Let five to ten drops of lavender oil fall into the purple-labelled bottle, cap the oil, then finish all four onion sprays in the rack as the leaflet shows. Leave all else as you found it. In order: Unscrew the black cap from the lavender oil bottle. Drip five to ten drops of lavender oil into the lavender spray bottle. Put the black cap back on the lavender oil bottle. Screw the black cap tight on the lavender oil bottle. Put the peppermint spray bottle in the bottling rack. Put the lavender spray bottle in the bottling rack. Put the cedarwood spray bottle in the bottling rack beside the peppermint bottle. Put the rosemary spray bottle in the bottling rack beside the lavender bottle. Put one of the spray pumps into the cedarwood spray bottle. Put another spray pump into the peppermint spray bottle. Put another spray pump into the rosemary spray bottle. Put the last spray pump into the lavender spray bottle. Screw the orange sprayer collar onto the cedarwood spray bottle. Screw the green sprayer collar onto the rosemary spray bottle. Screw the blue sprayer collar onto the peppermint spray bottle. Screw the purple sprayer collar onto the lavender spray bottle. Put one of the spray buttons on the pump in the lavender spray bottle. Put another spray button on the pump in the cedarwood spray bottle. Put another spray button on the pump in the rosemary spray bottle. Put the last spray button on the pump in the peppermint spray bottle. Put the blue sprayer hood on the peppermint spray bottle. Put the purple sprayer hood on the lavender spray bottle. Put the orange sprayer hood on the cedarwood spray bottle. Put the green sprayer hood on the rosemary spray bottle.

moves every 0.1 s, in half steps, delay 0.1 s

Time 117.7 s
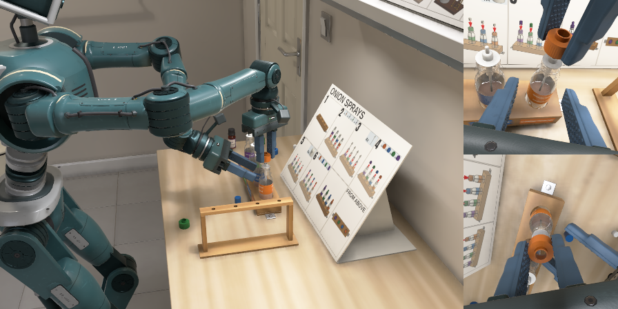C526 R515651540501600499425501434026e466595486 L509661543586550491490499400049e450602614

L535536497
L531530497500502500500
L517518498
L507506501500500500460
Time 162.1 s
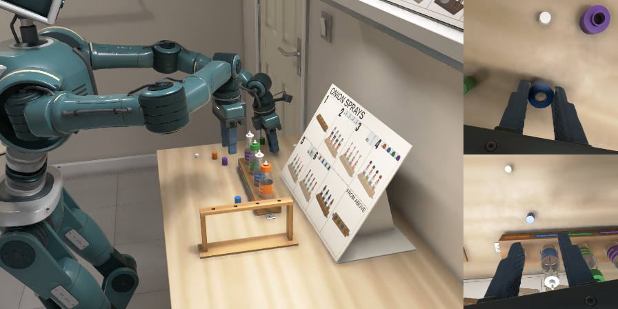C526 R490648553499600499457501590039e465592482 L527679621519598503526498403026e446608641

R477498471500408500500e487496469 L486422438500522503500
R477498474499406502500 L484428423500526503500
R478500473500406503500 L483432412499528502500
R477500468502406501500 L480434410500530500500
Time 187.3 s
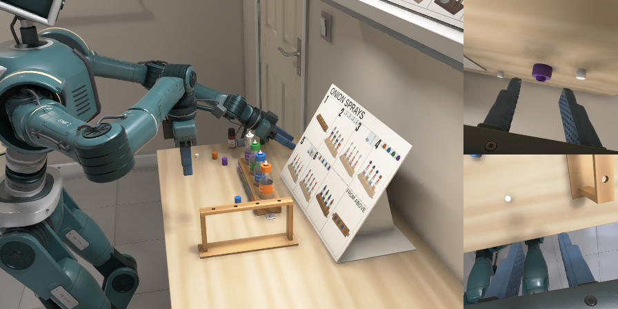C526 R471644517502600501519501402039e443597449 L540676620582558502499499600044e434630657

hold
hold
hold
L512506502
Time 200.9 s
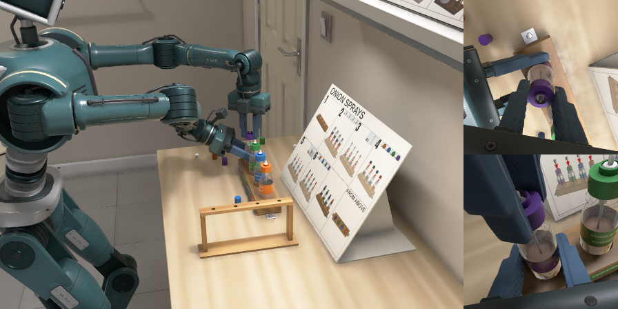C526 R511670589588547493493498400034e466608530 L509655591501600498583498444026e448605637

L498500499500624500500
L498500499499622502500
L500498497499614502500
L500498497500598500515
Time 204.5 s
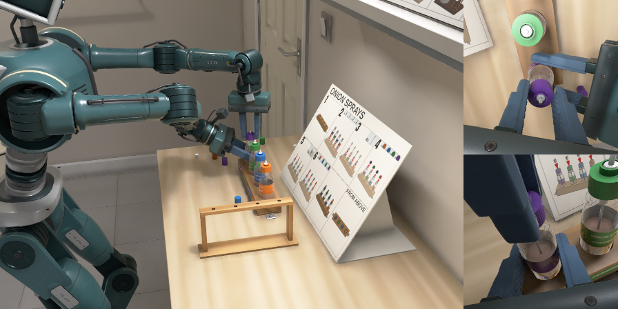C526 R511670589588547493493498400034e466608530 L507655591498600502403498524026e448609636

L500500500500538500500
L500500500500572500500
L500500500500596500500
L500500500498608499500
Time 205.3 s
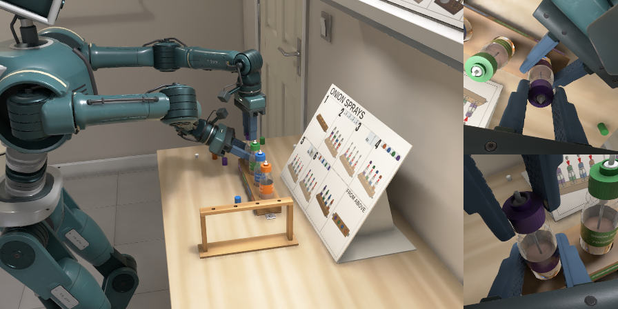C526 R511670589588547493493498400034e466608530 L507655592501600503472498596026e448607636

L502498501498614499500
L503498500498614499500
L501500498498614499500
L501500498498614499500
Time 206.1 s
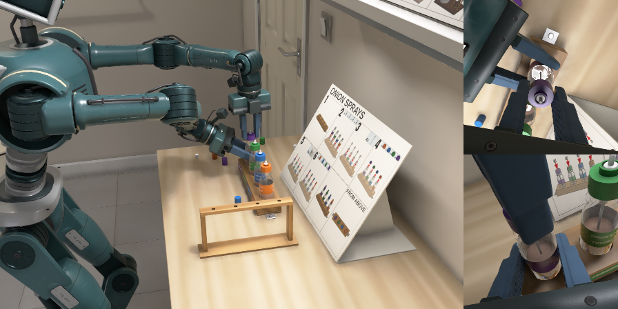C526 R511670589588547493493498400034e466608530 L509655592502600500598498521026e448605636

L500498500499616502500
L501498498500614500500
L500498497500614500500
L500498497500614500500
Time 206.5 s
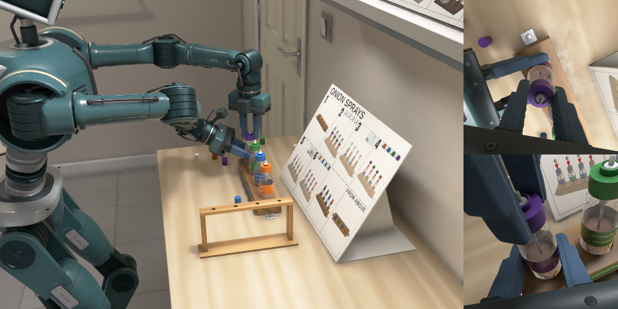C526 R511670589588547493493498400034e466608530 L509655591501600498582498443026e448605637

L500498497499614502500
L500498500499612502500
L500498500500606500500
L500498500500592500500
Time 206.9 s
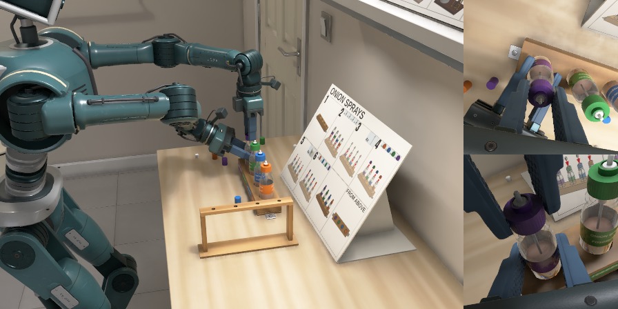C526 R511670589588547492492498400034e466608530 L508656590498600498516498401026e448604637

L498498499500558500500
L500498500500526500500
hold
hold
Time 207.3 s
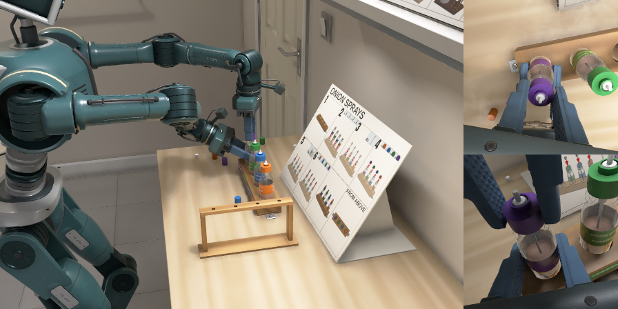C526 R511670589588547492492498400034e465608530 L508656590498600499473498404026e448604637

hold
hold
hold
L500496500
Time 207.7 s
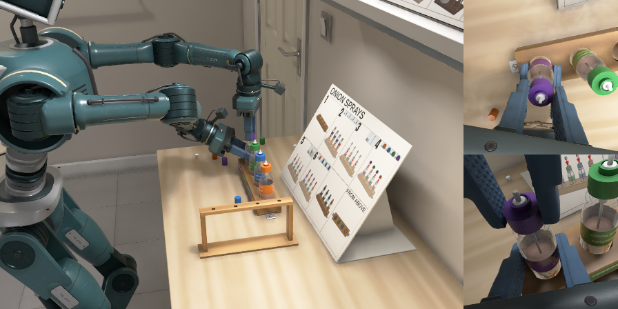C526 R511670589588547492492498400034e465608530 L508655590498600499473498404026e448604637

hold
hold
hold
hold
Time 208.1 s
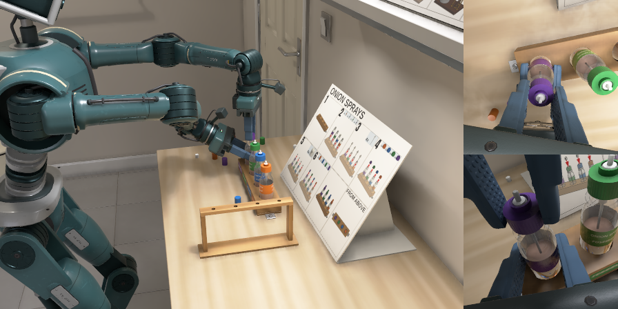C526 R511670589588547492492498400034e465608530 L508655590498600499473498404026e448604637

hold
hold
hold
hold
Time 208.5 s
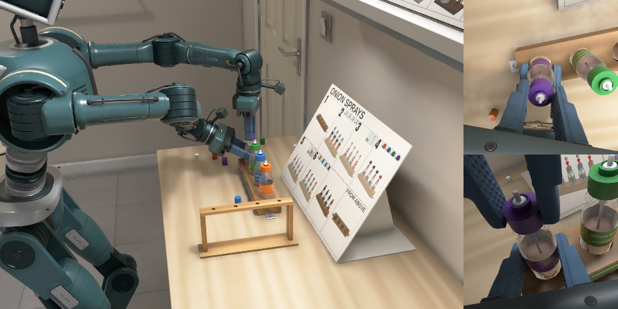C526 R511670589588547492492498400034e465608530 L508655590498600499473498404026e448604637

hold
hold
hold
R500502500500498500515 L501498498500502500515
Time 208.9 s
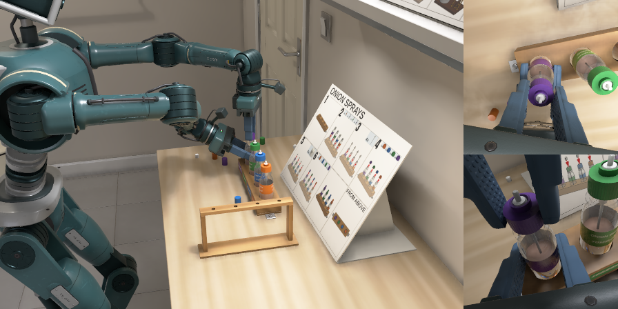C526 R511670589588547492492498400034e465608530 L508655590498600499473498404026e448604637

L500498500500502500513
L500498500
R500500500
R490494500 L500490500
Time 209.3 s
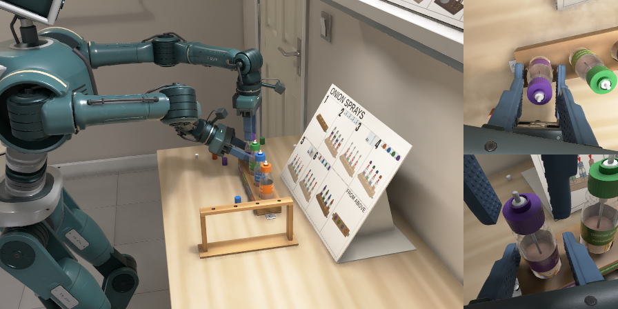C526 R511670589588547493493498400049e466608530 L508655590498600499473498404039e448604637

R473484502 L498474499
R446472503 L493458502500498500489
R419464505 L487452510500494500500
R405468501e496466517 L471466523500488500500
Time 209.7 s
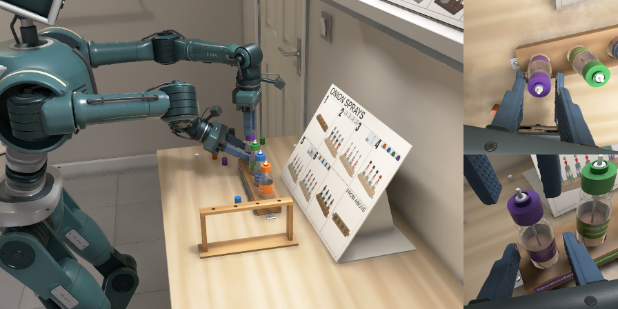C526 R505667589588547493493498400049e466606530 L508650590498600499473498404030e448601637

R405478491e493466522 L447494537500482500500
R430490469e496462512 L429518551500478500500e468522592
R470498445e504464485 L421532557500476500500
R513502423e515472446 L418542558499476502500
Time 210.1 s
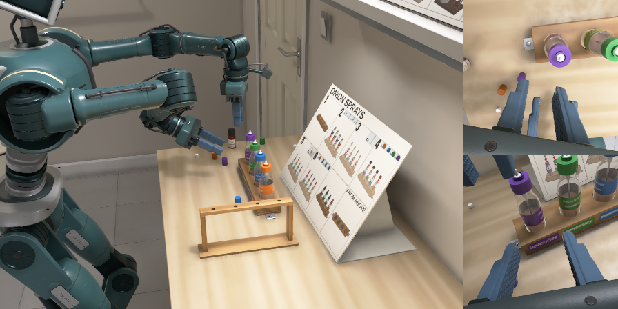C526 R487662587588547494494498400049e465599533 L498647597499600498484498401028e444601650

R546502411 L419544556499476502500
R561502411 L419546556499476502500
R570500415 L421542557500476503500
R563502427e506492418 L424546554500478503500
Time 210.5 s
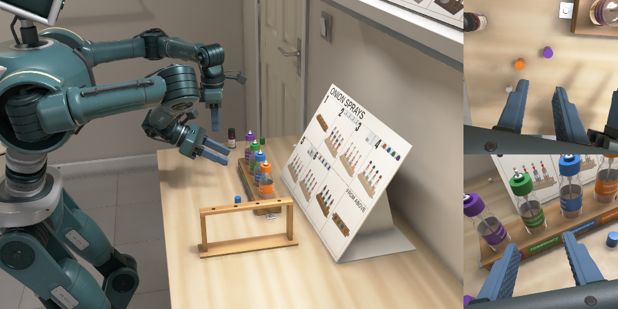C526 R494663570588547493493498400049e468594519 L481656609499600498501498400028e433607668

R548502443e503498436 L433554546500480500500
R527502466e500498462 L451558533500486500500
L475550516499492502500
R504500498 L492534504
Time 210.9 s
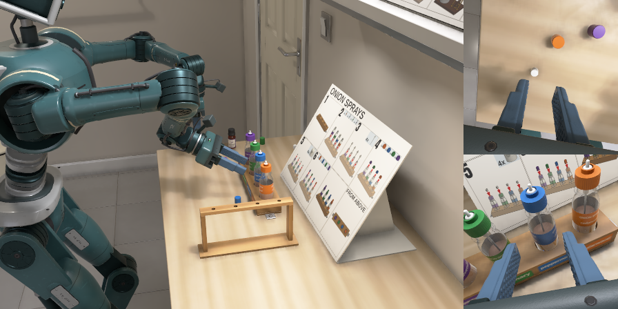C526 R504663558588547493493498400049e469592506 L468666618500600498515498401028e421611679

R503500500500500500500 L498516499
R500500500 L500504500
hold
hold
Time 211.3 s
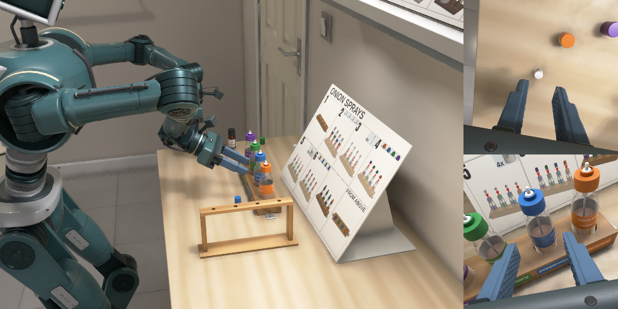C526 R505663558588547493493498400049e469592505 L467671619499600497517497401028e420613680

hold
hold
hold
hold
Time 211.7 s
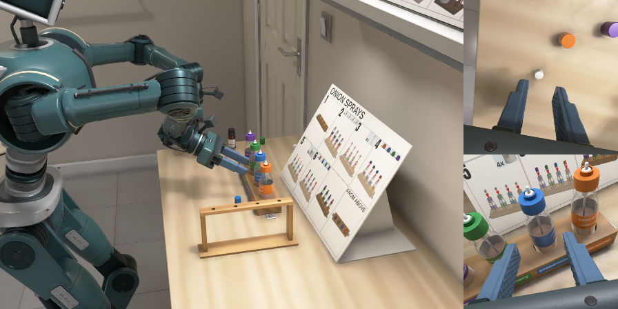C526 R505663558588547493493498400049e469592505 L467671619499600497517497401028e420613680

hold
hold
hold
L500514500
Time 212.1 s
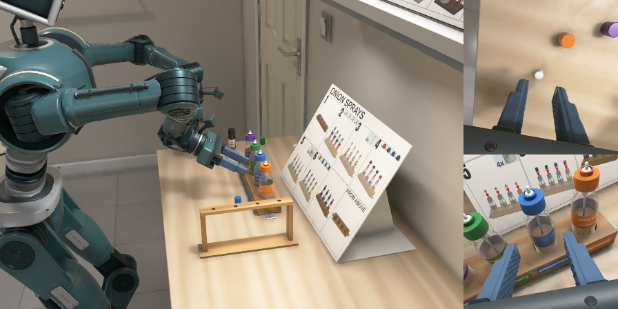C526 R505663558588547493493498400049e469592505 L467671619499600497517497401028e420613680

L499530502
L499544502
L500546503
L502542501
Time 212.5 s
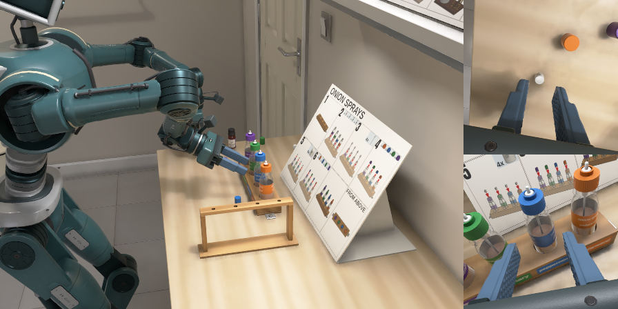C526 R505663558588547493493498400049e469592505 L467676619499600497517497401028e420616679

L503532502
L502520501
L500510500
L500504500
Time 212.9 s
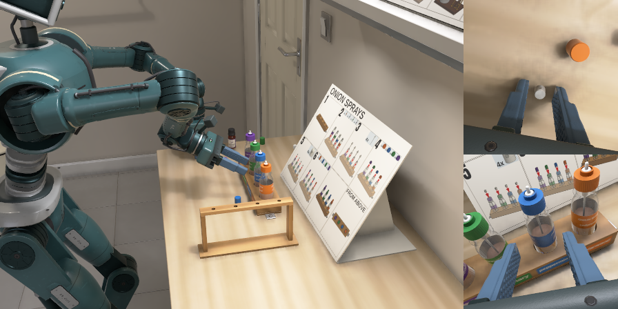C526 R505663558588547493493498400049e469592505 L467683619499600497517497401028e420619679

hold
hold
L500500500502500501472
hold
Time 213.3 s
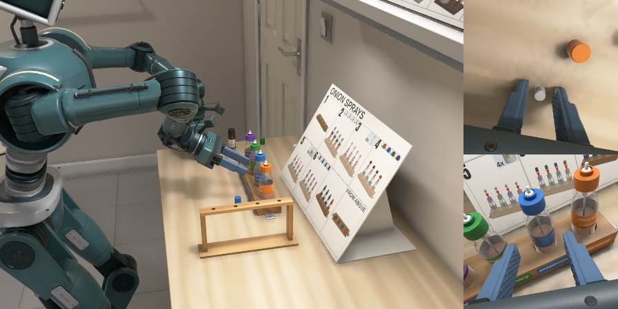C526 R505663558588547493493498400049e469592505 L467684619499600497517497401028e420619679

hold
hold
hold
hold
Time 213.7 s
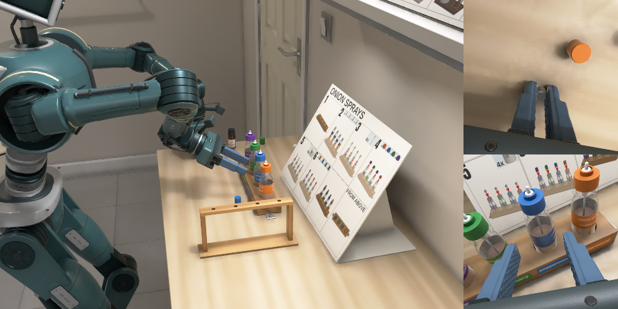C526 R505663558588547493493498400049e469592505 L467684619498600498517498401011e420619678

hold
hold
hold
hold
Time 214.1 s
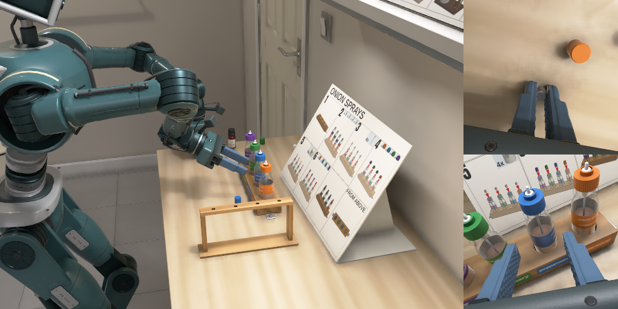C526 R505663558588547493493498400049e469592505 L467683619498600498517498401011e420619678

hold
L499502502
hold
hold
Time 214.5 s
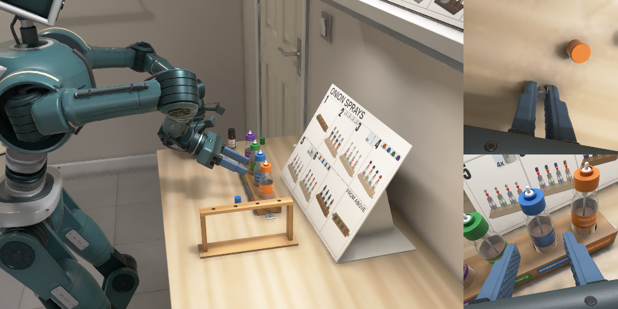C526 R505663558588547493493498400049e469592505 L467684619498600498517498401011e420619678

hold
hold
hold
hold
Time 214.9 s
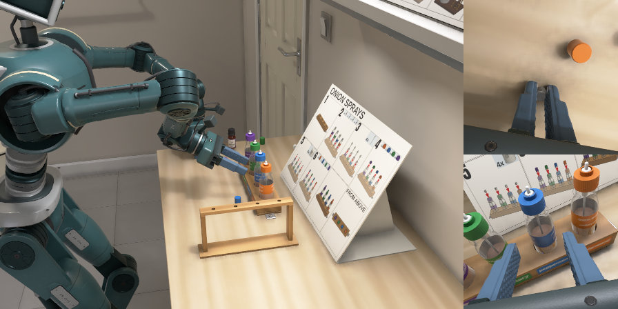C526 R505663558588547493493498400049e469592505 L467684619498600498517498401011e420619678

hold
hold
hold
hold
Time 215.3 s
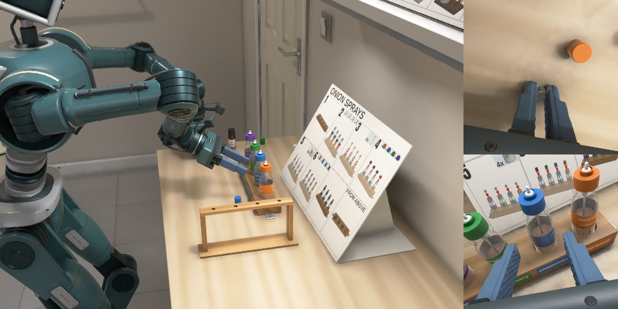C526 R505663558588547493493498400049e469592505 L467684619498600498517498401011e420619678

hold
hold
hold
hold
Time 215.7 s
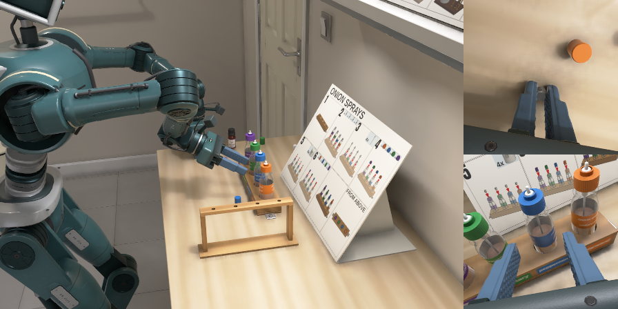C526 R505663558588547493493498400049e469592505 L467684619498600498517498401011e420619678

hold
hold
hold
hold
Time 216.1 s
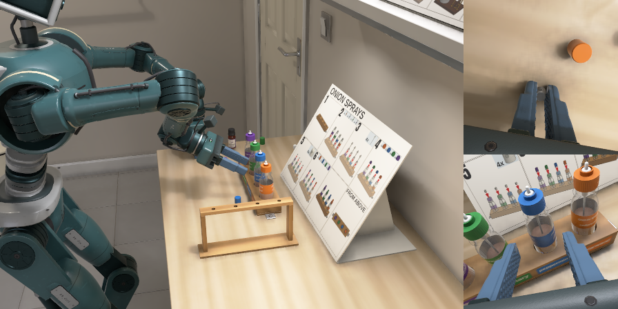C526 R505663558588547493493498400049e469592505 L467684619498600498517498401011e420619678

hold
hold
R498500496500500503479 L502498501
R487500484501500511500 L500482500
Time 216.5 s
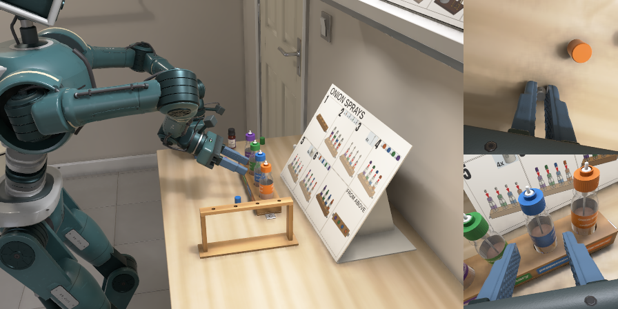C526 R505663558588547493493498400049e469592505 L467684619498600498517498401011e420619678

R471502469503500525500 L502460497
R450506450504500552500 L514434488
R432510435505500573500 L530418478
R420506431508500586500 L549418465
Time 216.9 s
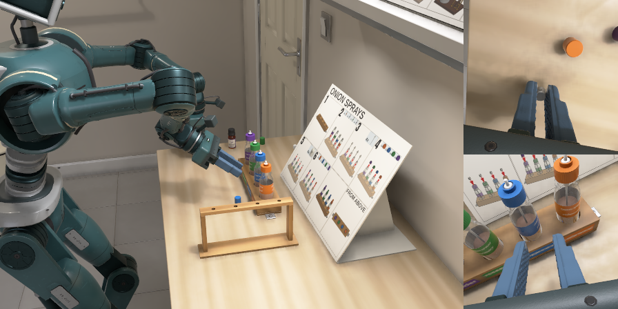C526 R499664551577564494493498400028e467588495 L468676619499600498517498401011e421616678

R416506433509502589500 L562428457
R421510439510502587500 L571438449
R430518449509500579500 L578442444
R454530468506500553500 L580446441
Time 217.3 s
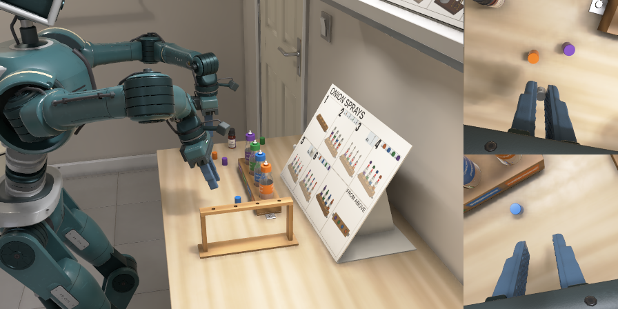C526 R483666537527596498493500400028e459584472 L480660611498600498517498401011e432610669

R478536485502500527500 L580446441500500497500
R493526497500500510500 L581446444
R498510499 L579450446
L569466452
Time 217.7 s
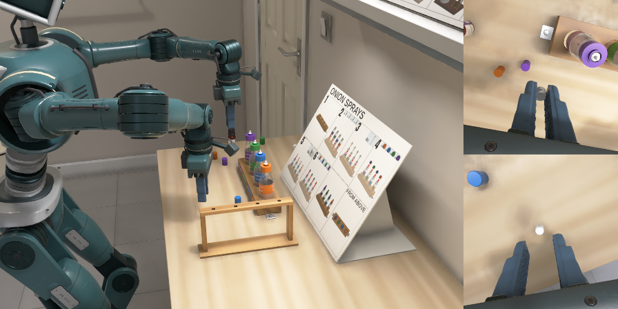C526 R477672533502600500493500400028e458588468 L497649599498600498517498401011e443604652

L554488461
L535512479
L516526492
L504522501
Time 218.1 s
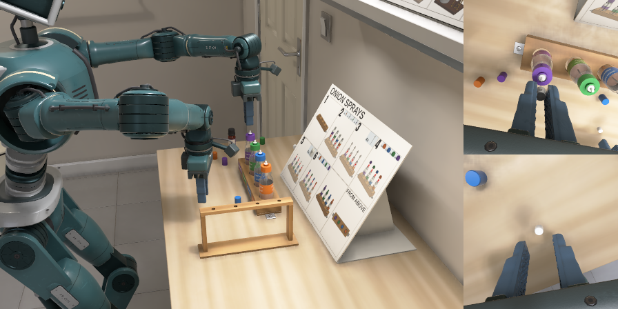C526 R477673533502600500493500400028e458588468 L508645590499600498517498401011e448600637

L502510501
hold
hold
hold
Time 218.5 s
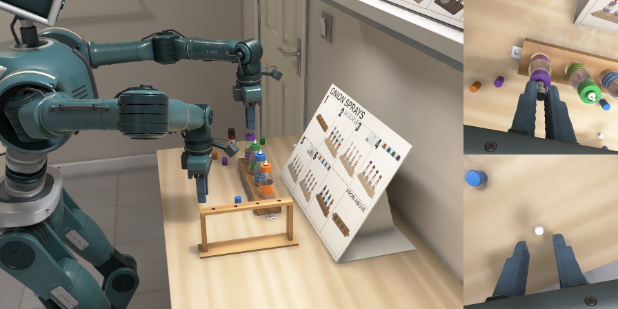C526 R477673533502600500493500400028e458588468 L509648590499600498517498401011e448602636

hold
hold
hold
hold
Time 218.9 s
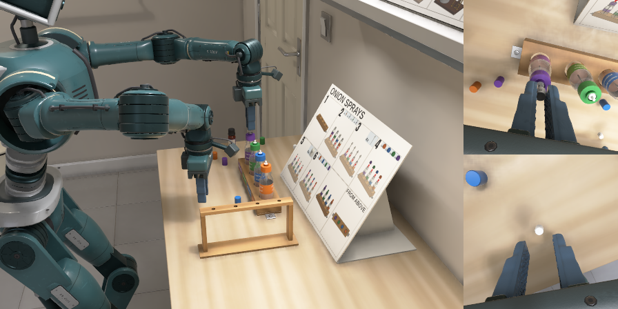C526 R477673533502600500493500400028e458588468 L509648590499600498517498401011e448602636

L500502500
L500504500
L500508500
L500510500
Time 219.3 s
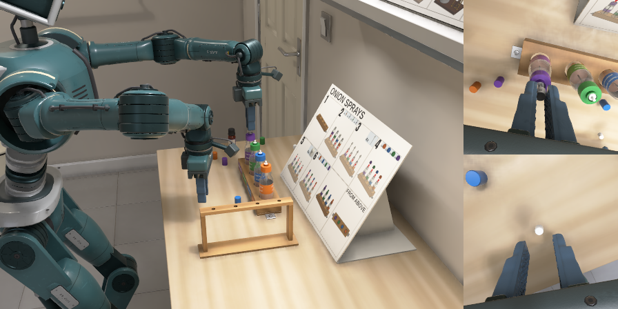C526 R477673533502600500493500400028e458588468 L509649590499600498517498401011e448602636

L498510499
L498510499
L498510499
L500510500
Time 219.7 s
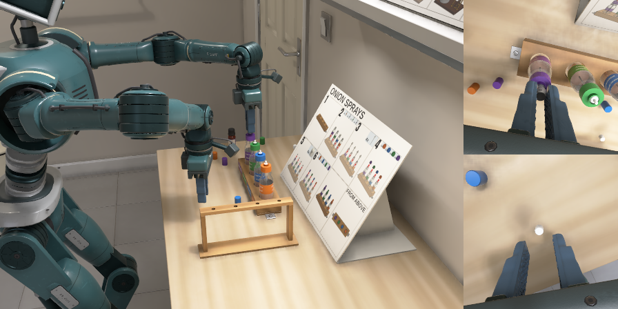C526 R477673533502600500493500400028e458588468 L509651590499600498517498401011e448603637

L500510500
L500514500
L500500500
hold
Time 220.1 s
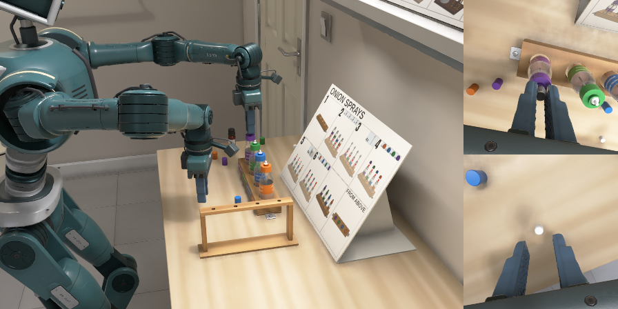C526 R477673533502600500493500400028e458588468 L509651590500600498517498401011e448603637

hold
hold
hold
hold
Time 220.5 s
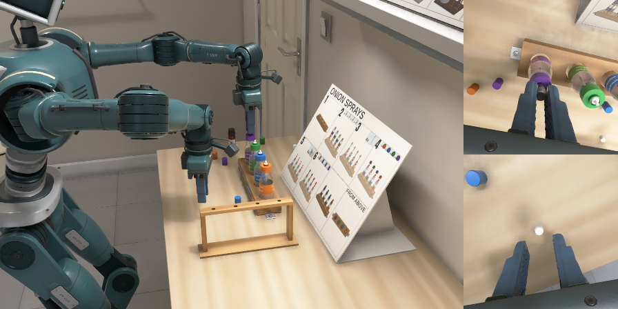C526 R477673533502600500493500400028e458589468 L509651590499600498517498401011e448603637

hold
hold
hold
hold
